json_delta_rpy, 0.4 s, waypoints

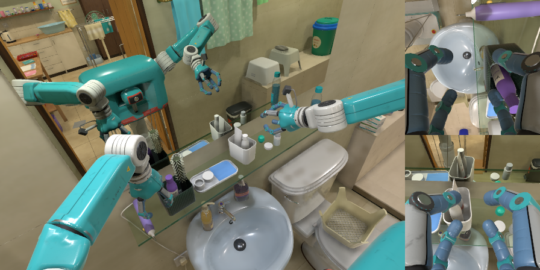R 535 -267 219, 88 4 -47, -30 -71 -63, 40, tips 0 -26 123, 26 0 123, 0 27 123, -27 0 123. L 526 183 159, 6 -6 -100, 76 66 0, 62, tips 0 38 123, 37 0 123, 0 -37 123, -37 0 123. Camera 103 229 679, 69 -37 -62, -55 -83 -12

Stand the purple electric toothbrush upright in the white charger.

{"right": {"position": {"x": 0.3, "y": 0.4, "z": -0.4}, "grip": 0.31, "thumb": {"thumb_x": 0.0, "thumb_y": -0.1, "thumb_z": 0.0}, "index": {"index_x": 0.1, "index_y": 0.0, "index_z": 0.0}, "middle": {"middle_x": 0.0, "middle_y": 0.4, "middle_z": 0.0}, "ring": {"ring_x": -0.1, "ring_y": 0.0, "ring_z": 0.0}}, "left": {"position": {"x": 15.4, "y": 15.8, "z": -12.0}, "rotation": {"roll": -1.1, "pitch": 1.1, "yaw": 29.9}, "thumb": {"thumb_x": 0.0, "thumb_y": 0.2, "thumb_z": 0.0}, "index": {"index_x": 0.4, "index_y": 0.0, "index_z": 0.1}, "middle": {"middle_x": 0.0, "middle_y": -0.4, "middle_z": 0.1}, "ring": {"ring_x": -0.4, "ring_y": 0.0, "ring_z": 0.1}}}
